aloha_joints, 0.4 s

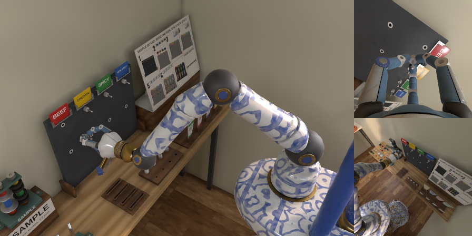R joints -24 46 10 99 43 -56 -30, 719 246 297, 99 -4 -17, 17 0 99, 13, tips 0 -15 145, 13 8 144, -12 7 144. Torso joints 591. Base. Camera 38 791 1088, 39 -65 -65, -86 -51 0
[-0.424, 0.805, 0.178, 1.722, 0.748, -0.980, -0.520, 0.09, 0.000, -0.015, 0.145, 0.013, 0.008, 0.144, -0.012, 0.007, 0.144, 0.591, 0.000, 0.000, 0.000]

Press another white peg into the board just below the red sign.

[-0.453, 0.917, 0.141, 1.544, 0.674, -1.065, -0.507, 0.00, 0.000, -0.012, 0.143, 0.007, 0.004, 0.142, -0.007, 0.004, 0.142, 0.591, 0.000, 0.000, 0.000]
